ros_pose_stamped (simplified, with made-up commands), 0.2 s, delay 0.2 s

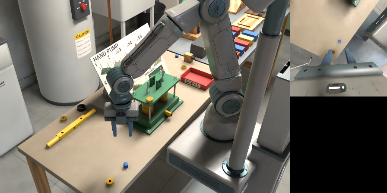R 279 336 173, 0 0 -100, -77 -63 0, 42. Base. Camera -292 920 965, 49 -62 -61, -78 -63 0
pose: {position: {x: 0.2786, y: 0.3363, z: 0.1735}, orientation: {x: -0.904, y: 0.428, z: -0.002, w: 0.001}}
gripper: {position: 0.0423}
base: {forward: 0.0000, left: 0.0000, turn_left: 0.000}

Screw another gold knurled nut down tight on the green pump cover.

pose: {position: {x: 0.2684, y: 0.3943, z: 0.1491}, orientation: {x: -0.961, y: 0.278, z: -0.003, w: -0.002}}
base: {forward: 0.0000, left: 0.0001, turn_left: 0.000}
